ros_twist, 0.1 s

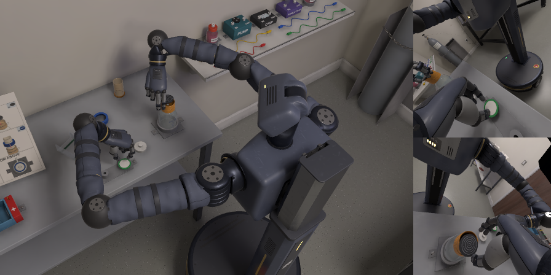R 509 134 961, 0 0 -100, -83 55 0, 52, tips 15 13 125, 23 80 126, 7 80 125, -10 40 66, -22 39 60. L 418 350 862, 0 0 -100, 34 94 0, 9, tips 15 -29 125, 15 -64 125, 7 -43 74, -10 -40 66, -21 -39 60. Base. Camera -382 665 2063, 47 -41 -78, -58 -81 8

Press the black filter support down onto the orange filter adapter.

right_twist: {linear: {x: 0.000, y: 0.000, z: 0.000}, angular: {x: 0.00, y: 0.00, z: 0.00}}
right_gripper: {position: 0.052}
right_thumb: {thumb_x: -0.002, thumb_y: 0.012, thumb_z: 0.000}
right_index: {index_x: 0.000, index_y: 0.000, index_z: 0.000}
right_middle: {middle_x: 0.000, middle_y: 0.000, middle_z: 0.000}
right_ring: {ring_x: 0.000, ring_y: 0.000, ring_z: 0.000}
right_little: {little_x: 0.000, little_y: 0.000, little_z: 0.000}
left_twist: {linear: {x: 0.000, y: 0.000, z: 0.000}, angular: {x: 0.00, y: 0.00, z: 0.00}}
left_gripper: {position: 0.010}
left_thumb: {thumb_x: 0.000, thumb_y: 0.000, thumb_z: 0.000}
left_index: {index_x: 0.000, index_y: 0.000, index_z: 0.000}
left_middle: {middle_x: 0.000, middle_y: 0.000, middle_z: 0.000}
left_ring: {ring_x: 0.000, ring_y: 0.000, ring_z: 0.000}
left_little: {little_x: 0.000, little_y: 0.000, little_z: 0.000}
cmd_vel: {linear: {x: 0.000, y: 0.000}, angular: {z: 0.00}}
